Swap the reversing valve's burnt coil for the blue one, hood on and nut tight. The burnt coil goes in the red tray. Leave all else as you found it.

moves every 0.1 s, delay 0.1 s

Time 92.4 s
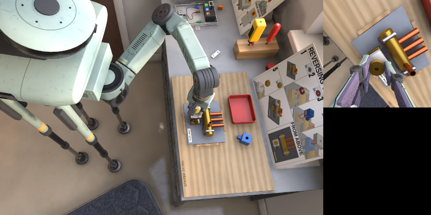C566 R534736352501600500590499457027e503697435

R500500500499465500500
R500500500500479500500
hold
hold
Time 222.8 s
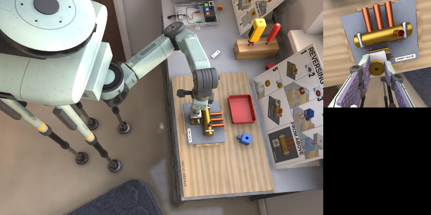C566 R534736352502600500485500401027e515717430

hold
hold
R500500500
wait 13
R500500500500496500500
R500500500500490500500
R500500500500486500500
R500500500500484500500
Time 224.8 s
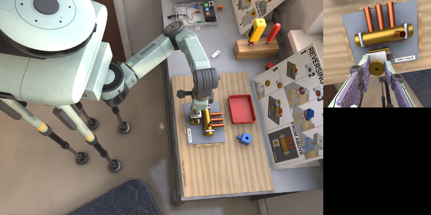C566 R534736352502600500492500400027e515716430

R500500500500484500500
R500500500500484500500
R500500500500484500500
R500500500500484500500
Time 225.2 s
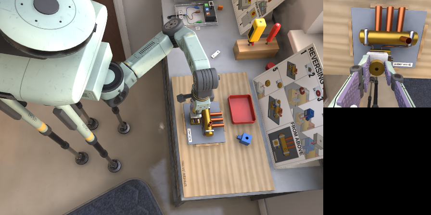C566 R534736352502600501512500401027e513713431

R500500500499484500500
R500500500499485500500
R500500500500485500500
R500500500500484500500
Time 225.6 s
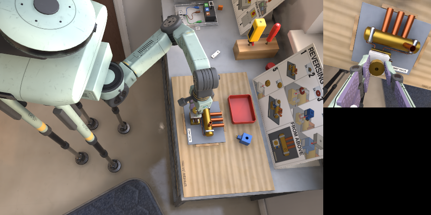C566 R534736352501600500537500407027e512711432

R500500500500484500500
R500500500499484500500
R500500500499484500500
R500500500500484500500
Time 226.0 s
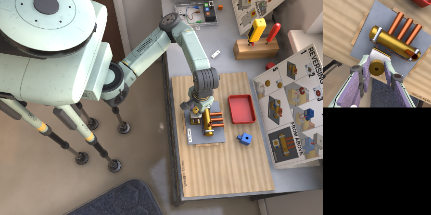C566 R534736352501600501557500418027e510707433

R500500500500484500500
R500500500500484500500
R500500500499488500500
R500500500500494500500
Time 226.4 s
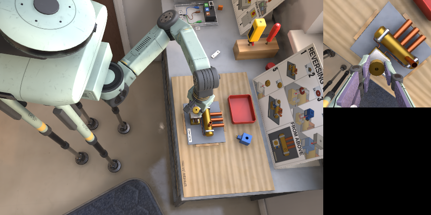C566 R534736352501600501575500434027e508704433

hold
hold
R500500500500498500500
R500500500499485500500
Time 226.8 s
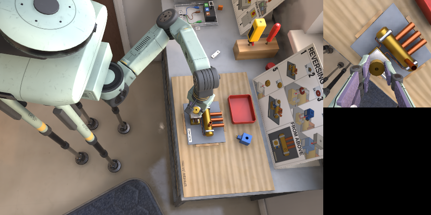C566 R534736352501600501578500438027e508704433

R500500500499471499500
R500500500499464499500
R500500500500462500500
R500500500499463500500
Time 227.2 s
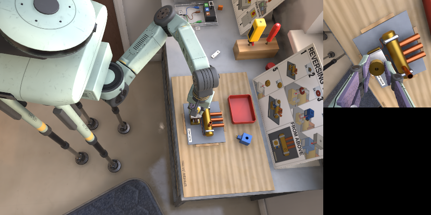C566 R534735352502600500595498468027e505699434

R500500500499463500500
R500500500499463500500
R500500500499462500500
R500500499499465499500
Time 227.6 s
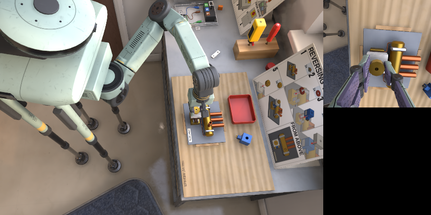C566 R534735353501600500598499521027e500691435

R500500499500478499500
R501500499500492500500
hold
hold
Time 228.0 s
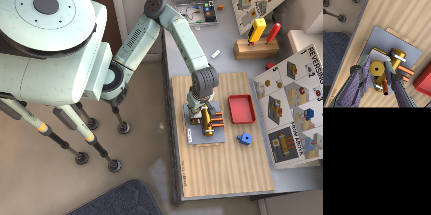C566 R534735353502600501585498552027e496686434

R500500500500500500500
hold
R500499500e504506501
hold
R500499500e506508500
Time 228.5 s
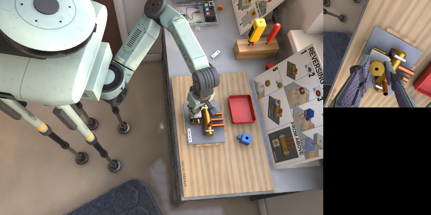C566 R534735353501600501585499553027e497687434

hold
R500499500e505507500
R500498500
hold
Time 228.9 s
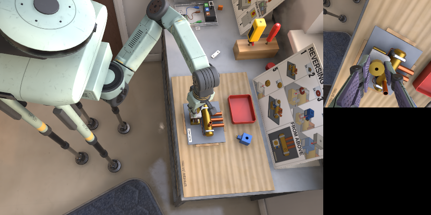C566 R534735353501600501585499553027e499689434

R500499500
R500499500
hold
R500499500
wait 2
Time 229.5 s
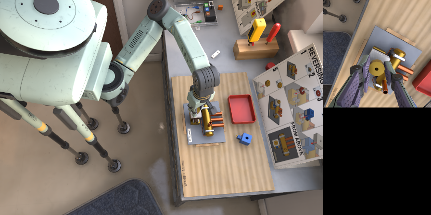C566 R534734353501600501585499553027e499690434

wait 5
R500501500
R500502500
R500502500
R500502500
hold
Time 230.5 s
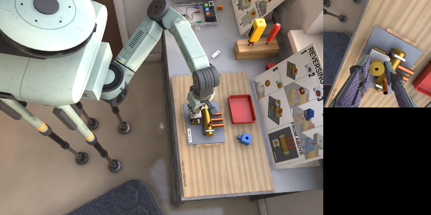C566 R534735353501600501585499553027e499690434

R500501500
hold
hold
hold
R500500500500500500515
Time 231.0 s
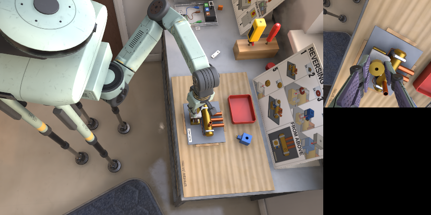C566 R534735353501600501585499553027e499690434

hold
hold
hold
hold
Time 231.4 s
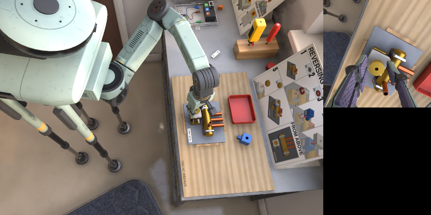C566 R534735353501600501585499553042e499690434

hold
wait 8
R500500500500507500500
R500500500500519500500
R500500499500529500500
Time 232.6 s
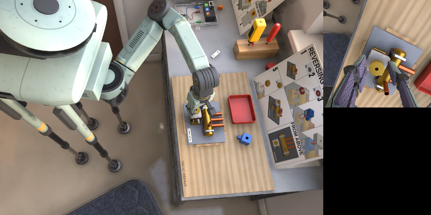C566 R534735353501600501588499547042e499691434

R500500499501532500500
R500500500501533500500
R500500500501532500500
R500500500501533500500
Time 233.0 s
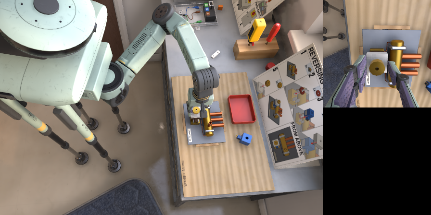C566 R534735353501600501600499502042e504697434

R500500500501532500500
R500500500501532500500
R500501500500524500500
R499500500500512500500
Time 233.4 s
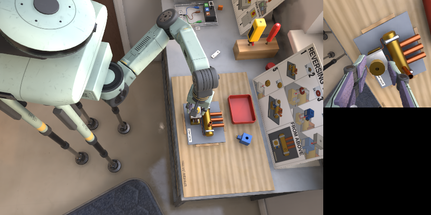C566 R534735352502600501591499458042e508704433

R499500500
hold
hold
R501500500
hold
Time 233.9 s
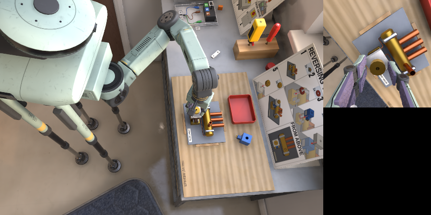C566 R534735352502600501588499453042e509705433

hold
hold
R500500500500500500460
R500500500500500500460
R500500500500500500460
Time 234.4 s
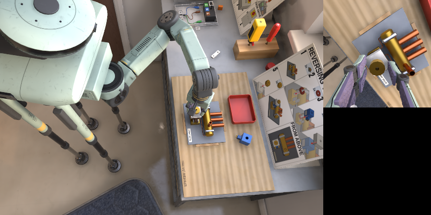C566 R534735352502600501588499453041e509705433

hold
hold
hold
hold
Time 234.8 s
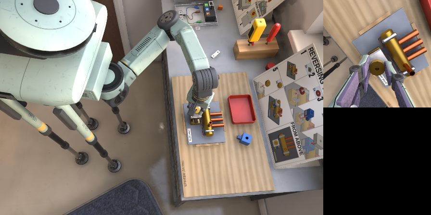C566 R534735352502600501588499453029e509705433

hold
hold
hold
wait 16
R500500500500493500500
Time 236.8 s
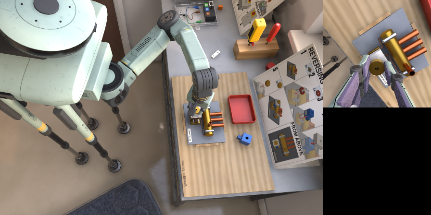C566 R534735352502600501588499453027e509705433

R500500500500481500500
R500500500499472500500
R500500500499468500500
R500500500499468500500
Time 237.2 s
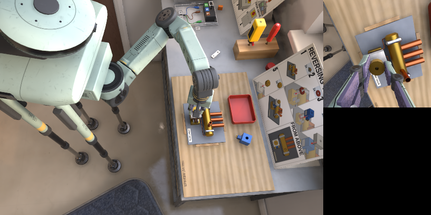C566 R534735352502600501598499480027e507702434

R500500500499467500500
R499500500499469500500
R499500500500469500500
R500500500500468500500
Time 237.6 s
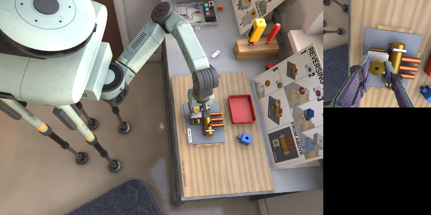C566 R534735352501600501596498526027e503695434

R500500500499475500500
R500500500499487500500
hold
hold
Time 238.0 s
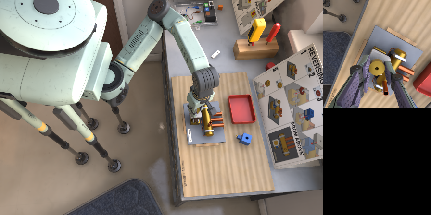C566 R534735352501600501585499553027e500690434

R500500500500500500500
hold
R500499500
hold
R499499500
R499499500
hold
R500500500
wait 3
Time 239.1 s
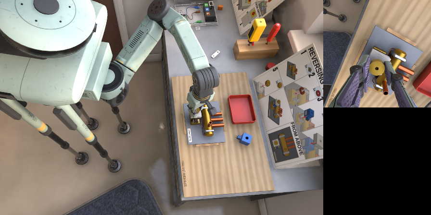C566 R534735352501600501585499553027e499690434

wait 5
R499500500
hold
hold
hold
R500500500
hold
hold
hold
R500500500500500500515
hold
hold
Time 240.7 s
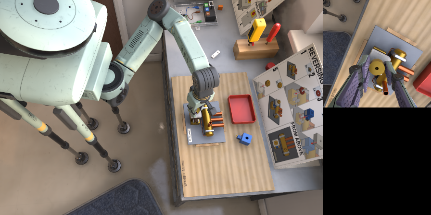C566 R534735352501600501585499553032e499690434

hold
hold
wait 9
R500500500500507500500
R500500500500519500500
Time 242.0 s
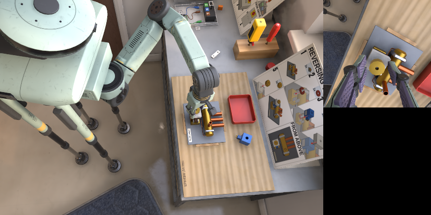C566 R534735352501600501585499553042e499690434

R500500500500529500500
R500500500501532500500
R500500500501532500500
R500500500501532500500
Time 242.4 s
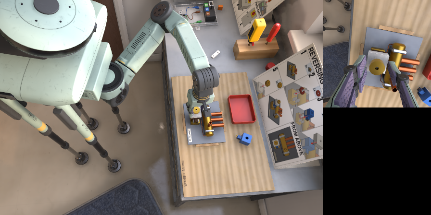C566 R534735352501600500598499520042e503696435

R500500500501532500500
R500500499501532500500
R500500499501532500500
R500500500501532500500
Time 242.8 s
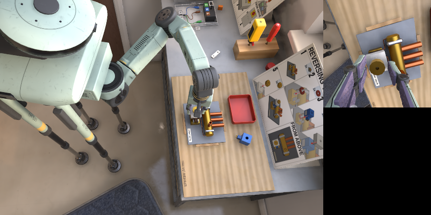C566 R534735352502600501597499474042e507702434

R500500500500531500500
R500501500500532501500
R500501500501532501500
R500500500501532500500
